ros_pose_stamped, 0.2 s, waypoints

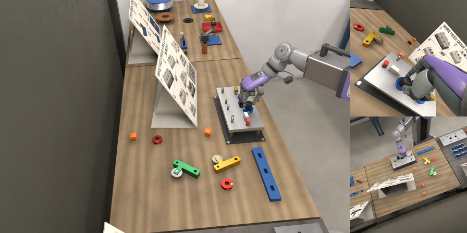R 384 -537 110, 1 0 -100, 99 -13 1, 5, tips 12 30 122, 17 65 123, 6 34 81, -8 30 75, -18 32 65. Base. Camera 815 267 834, -12 -74 -67, -98 21 -5
pose: {position: {x: 0.3839, y: -0.5370, z: 0.1103}, orientation: {x: 0.751, y: 0.660, z: 0.002, w: 0.003}}
gripper: {position: 0.0050}
thumb: {thumb_x: 0.0119, thumb_y: 0.0296, thumb_z: 0.1218}
index: {index_x: 0.0168, index_y: 0.0651, index_z: 0.1227}
middle: {middle_x: 0.0060, middle_y: 0.0340, middle_z: 0.0808}
ring: {ring_x: -0.0084, ring_y: 0.0300, ring_z: 0.0746}
little: {little_x: -0.0176, little_y: 0.0315, little_z: 0.0647}
base: {forward: 0.0000, left: 0.0000, turn_left: 0.000}

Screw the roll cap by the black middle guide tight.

pose: {position: {x: 0.3837, y: -0.5368, z: 0.1106}, orientation: {x: 0.752, y: 0.659, z: 0.002, w: 0.003}}
gripper: {position: 0.0093}
thumb: {thumb_x: 0.0149, thumb_y: 0.0256, thumb_z: 0.1218}
index: {index_x: 0.0148, index_y: 0.0691, index_z: 0.1227}
middle: {middle_x: 0.0059, middle_y: 0.0340, middle_z: 0.0808}
little: {little_x: -0.0175, little_y: 0.0316, little_z: 0.0645}
